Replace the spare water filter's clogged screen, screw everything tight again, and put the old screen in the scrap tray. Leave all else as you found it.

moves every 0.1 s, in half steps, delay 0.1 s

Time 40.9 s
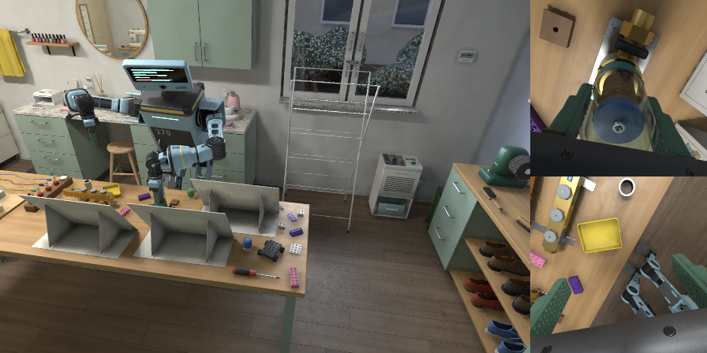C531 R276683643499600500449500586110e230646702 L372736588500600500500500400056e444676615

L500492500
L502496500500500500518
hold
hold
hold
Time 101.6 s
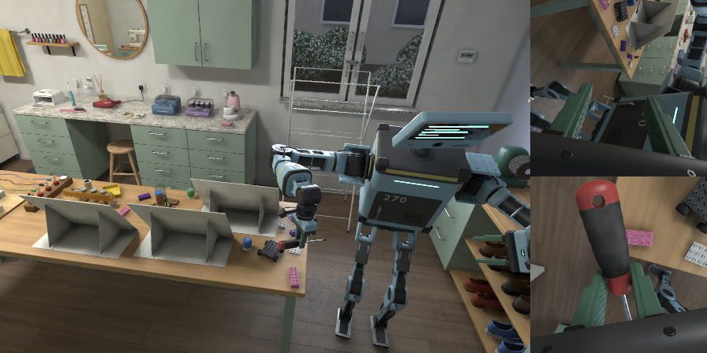C531 R541706477494600495460502592026e520654553 L666666432433550555486419556056e750673453

R551480492497466505500
R551480492499468504500
R553480491499468504500
R553482489499466504500
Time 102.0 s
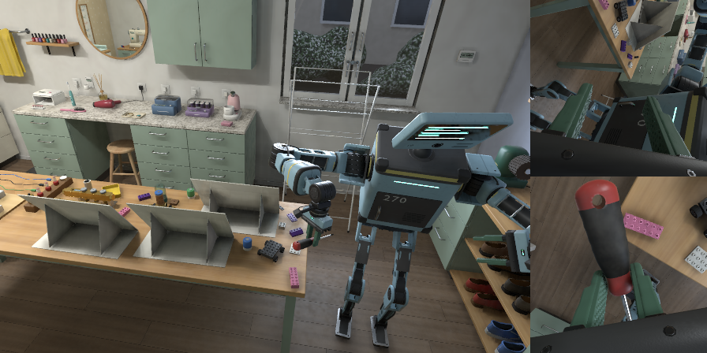C531 R551702475492599492441502581026e521651549 L666666432433550555486419556056e750672453

R551480488496466503500
R551482488496466503500
R551482488499466504500e512476471
R552482487499466504500
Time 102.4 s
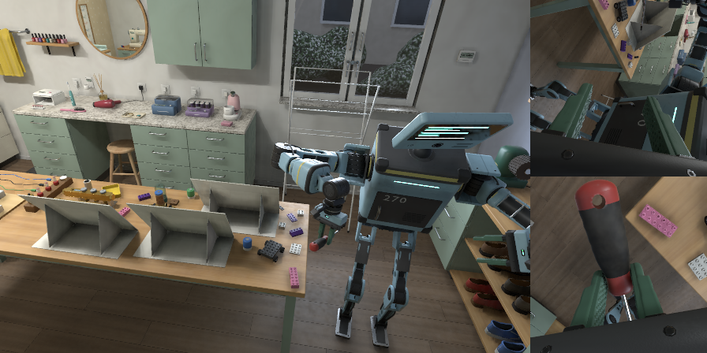C531 R562698473492599488423502563026e523648544 L666666432433550555486419556056e750672453

R552480485497468505500
R554484487495468505500
R560486486495466505500
R562492485493468506500e521480463
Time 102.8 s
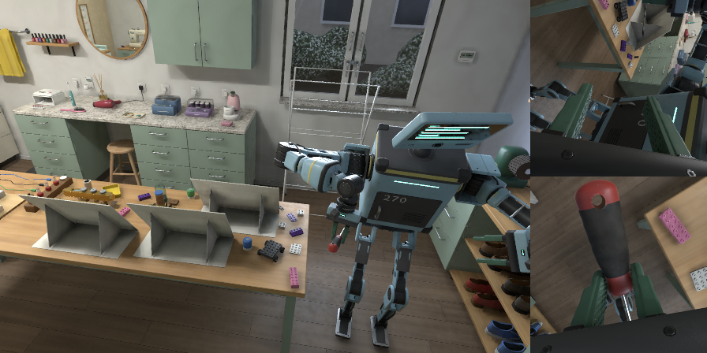C531 R575694469492598483408499539026e527642534 L666666432433550555486419556056e750672453

R566494482491468506500
R564494483489468506500
R562496483489468506500e527480464
R560496484491468508500
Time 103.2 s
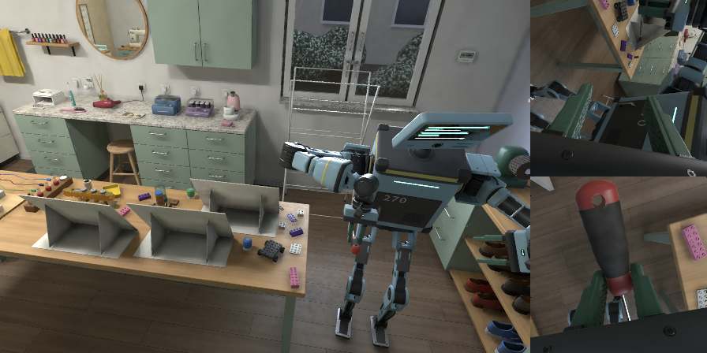C531 R587693466492597476402496519026e531639528 L666666432433550555486419556056e750673453

R560494482491470508500
R561494481491470506500
R562498483491468506500
R562496483489468506500
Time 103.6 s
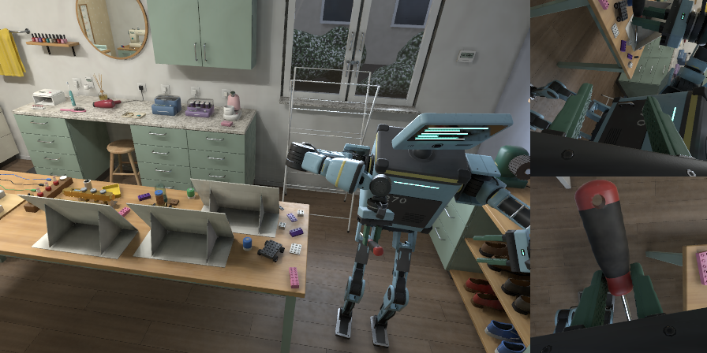C531 R600692462493594468400491496026e538635520 L666666432433550555486419556056e750673453

R564494485489468506500e536486464
R564494483489468508500
R564494483491468508500
R562498483491468506500
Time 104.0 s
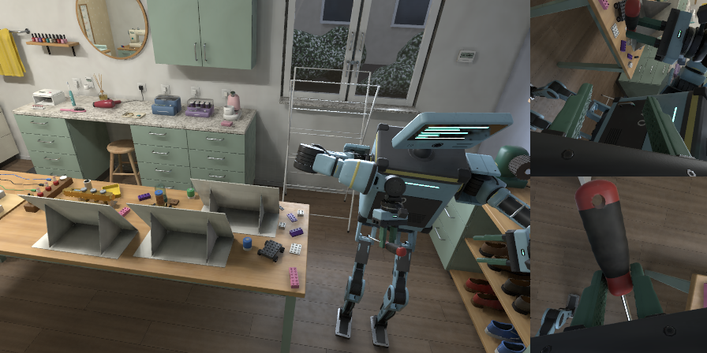C531 R615691458497591458406484471026e547633509 L666666432433550555486419556056e750672453

R562496483489468506500e539488472
R564496485489468506500
R565494487491468508500
R557494488493472506500
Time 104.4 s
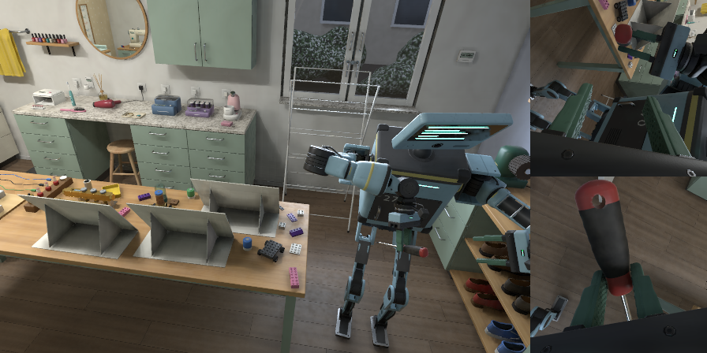C531 R627690455502588453415477453026e553631505 L666666432433550555485419556056e750673453

R549496490493476506500
R535498493493482504500
R525500495495488503500
R514500497498494500500
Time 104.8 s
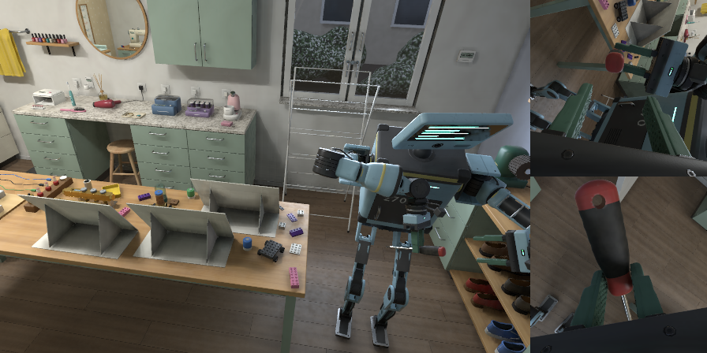C531 R638690453507586449425471440026e560631500 L666666432433550555486419556056e750673453

hold
hold
hold
B498500500
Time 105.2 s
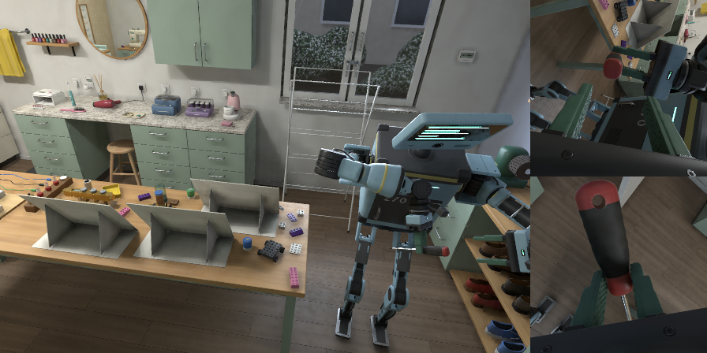C531 R640690452509585448427470438026e561631499 L666666432433550555486419556056e750673453

B492500500
B484500500
B476500500
B467500499
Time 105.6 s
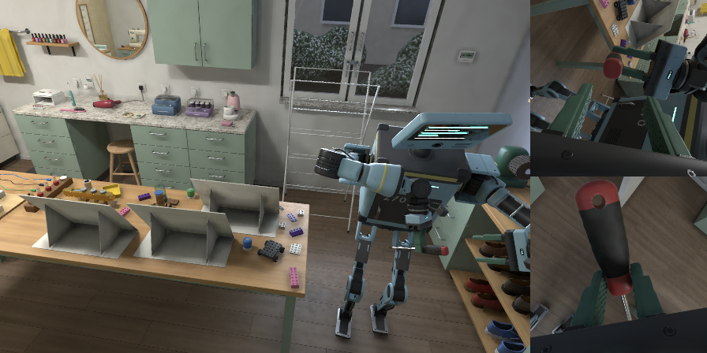C531 R641690456509585449427470438026e562631505 L667666436433550555486419556056e752673459

B460501499
B453501499
B447500500
B441500499
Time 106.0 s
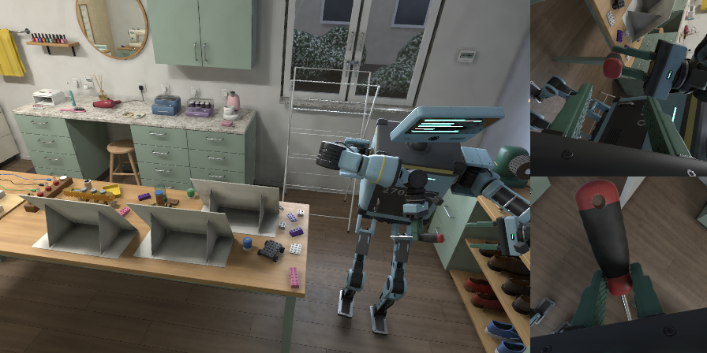C531 R644690471508585449427470439026e566631518 L671666451433550555486419556056e755673472

B437501499
B434501499
B431500499
B430500499
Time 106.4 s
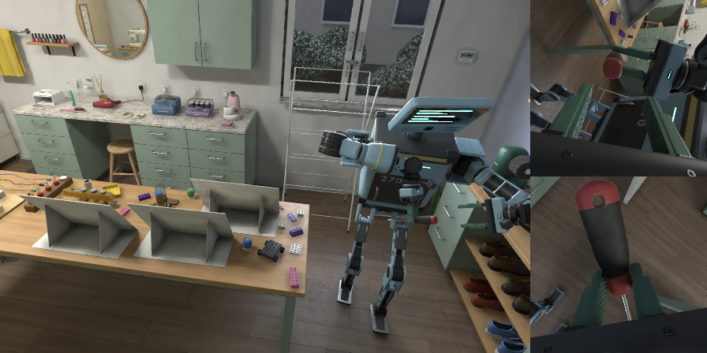C531 R651690497508585448427470439026e572631545 L677666477434550556486419556056e761673498

B428501499
B429501499
B430501499
B433500499
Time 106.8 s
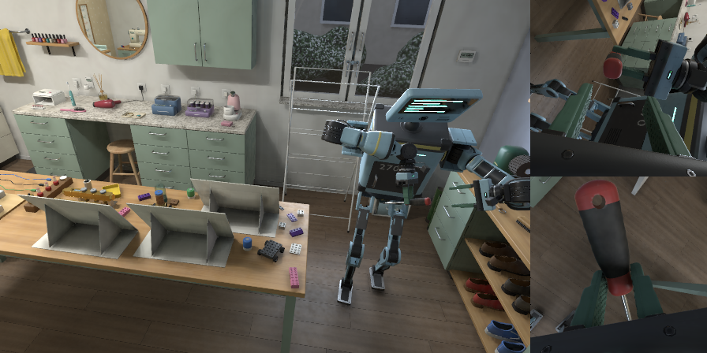C531 R659690531508585448427470439026e582631582 L686666511434550556486419557056e771673534

B436500499
B441501499
B445501499
B451500500
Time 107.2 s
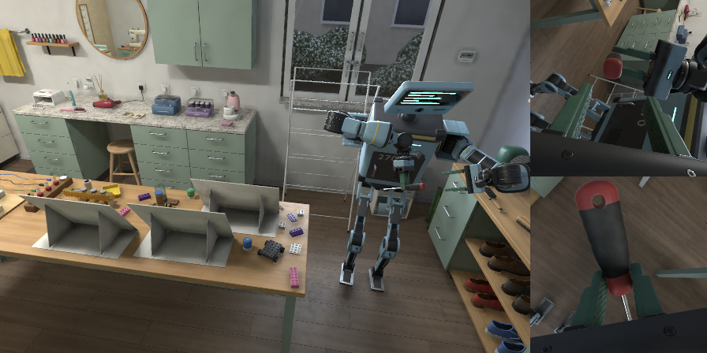C531 R665690554508585448426470439026e587631602 L691666534434550556486419557056e776673553

B458500500
B466500500
B473500499
B481500499
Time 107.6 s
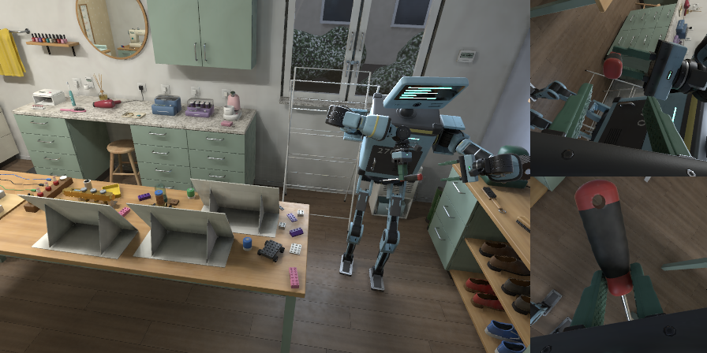C531 R670690574508585448426470439026e592631622 L697666554434550556486419557056e781673574

B490501500
hold
B500499500
B500496500
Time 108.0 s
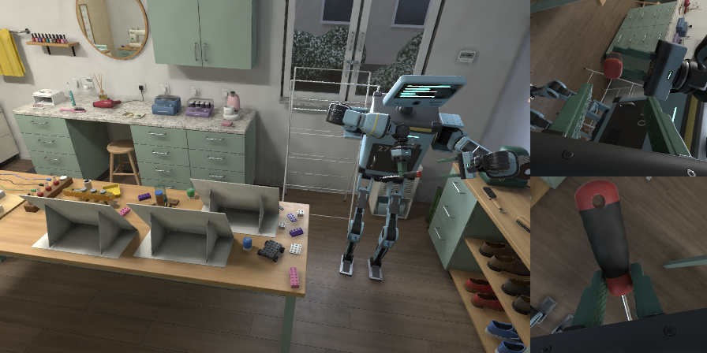C531 R671689578508585448426470439026e593631625 L698666557434550556486419557056e782673576

B500494500
B500493500
B499492500
B499490500
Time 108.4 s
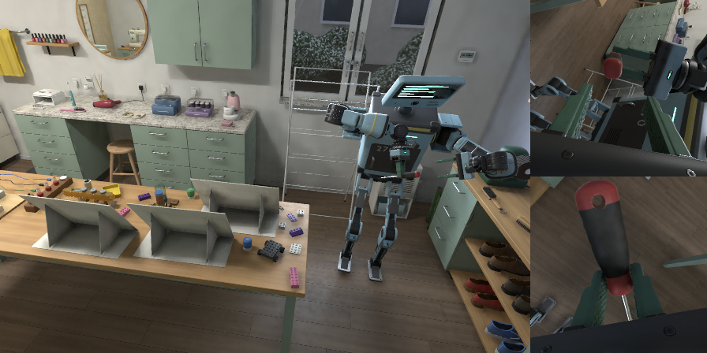C531 R668690578508585448426470439026e590631626 L695666558434550556486419557056e779673577

B500488500
B500487500
B500485500
B500483500
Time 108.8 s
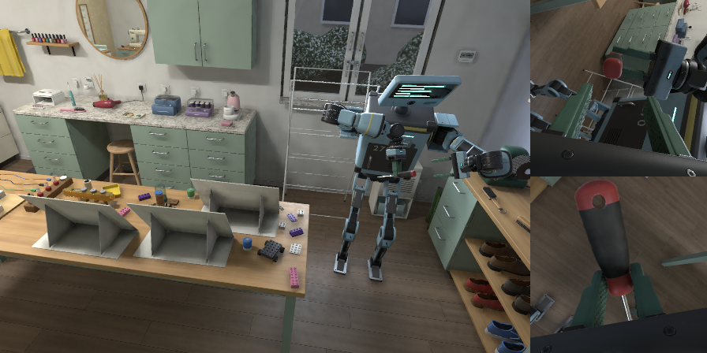C531 R663690579508585448426470439026e584631627 L690666559434550556486419557056e773673579

B500482500
B500481500
B500479500
B500477500
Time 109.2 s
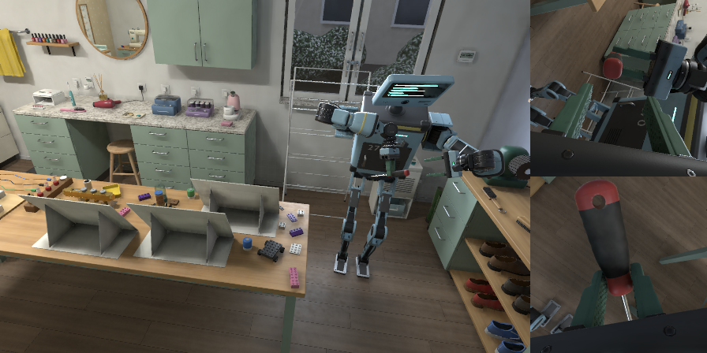C531 R656690581508585448426470439026e576631629 L682666561434550556486419557056e765673581

B500475501
B500474501
B500473500
B500472500
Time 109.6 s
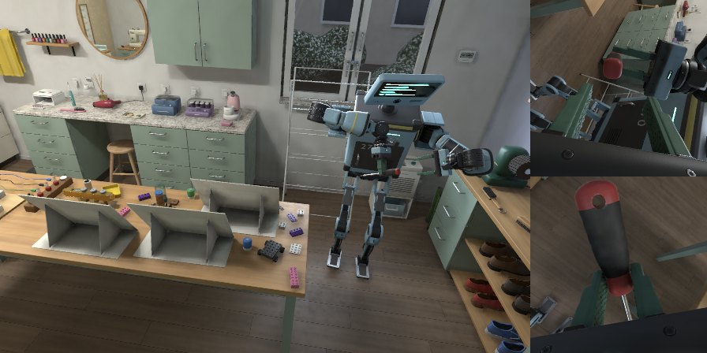C531 R647690584508585448426470439026e569631631 L674666563434550556486419557056e758673583

B500470500
B500469500
B499468500
B499467500
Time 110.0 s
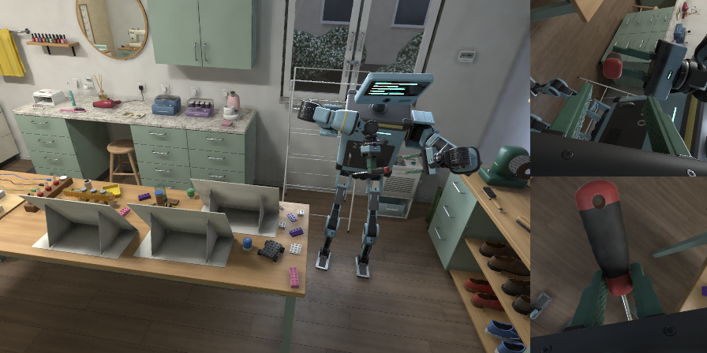C531 R635690587508585448426470439026e557631634 L661666566434550556486419557056e746673586

B500466500
B500465500
B500464501
B500463501
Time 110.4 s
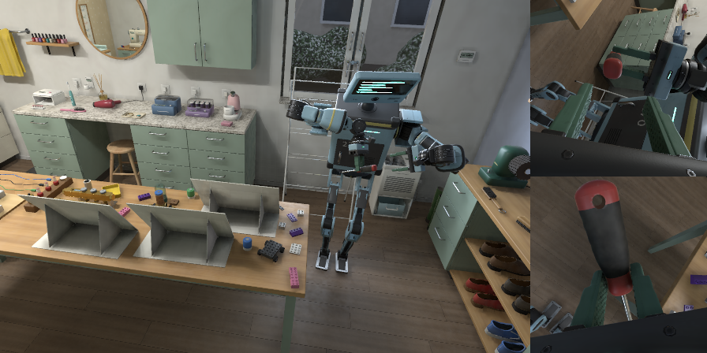C531 R621690591508585448426470439026e543631638 L647666570434550556486419557056e732673590

B500462500
B500462500
B500461500
B500460500
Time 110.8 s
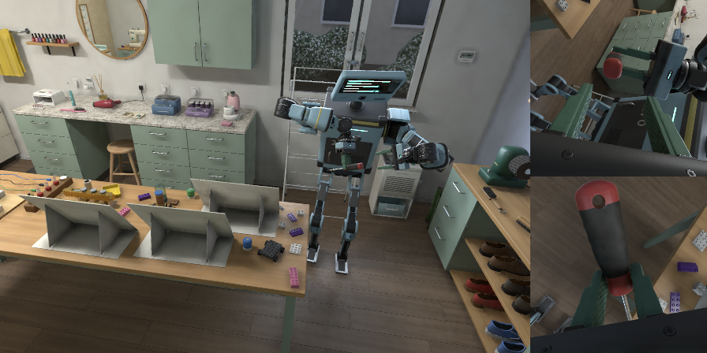C531 R603690595508585448426470439026e523631643 L630666575434550556486419557056e712673595

B500460500
B500460501
B500459501
B500459500
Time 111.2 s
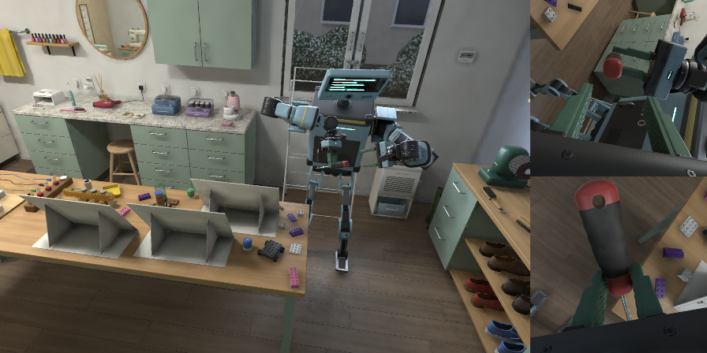C531 R589690599508585448427470439026e510631646 L615666579434550556486419557056e699673598

B500459500
B500459500
B500458500
B499458500
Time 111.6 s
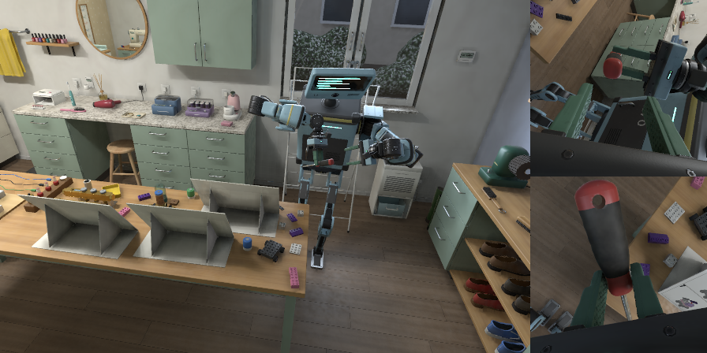C531 R571690603508585448427470439026e493631650 L598666583434550556486419557056e682673603

B499458501
B500459501
B500459500
B500459500
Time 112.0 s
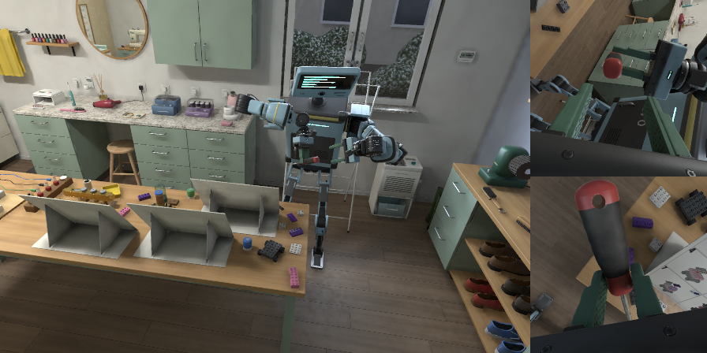C531 R552690609508585448427470439026e471631656 L579666588434550556486419557056e661673609

B500460500
B500460500
B500461500
B500461501
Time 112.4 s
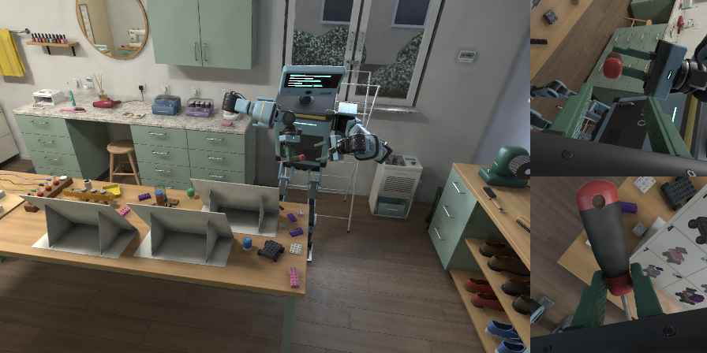C531 R537690612508585448427470439026e459631659 L564666592434550556486419557056e648673612

B500462501
B500462500
B500463500
B500464500
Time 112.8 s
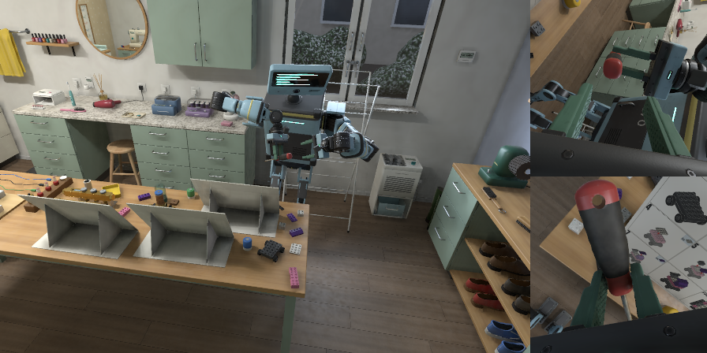C531 R521690616508585448427470439026e443631663 L548666596434550555486419556056e632673616

B500465500
B500466500
B500467500
B499468500
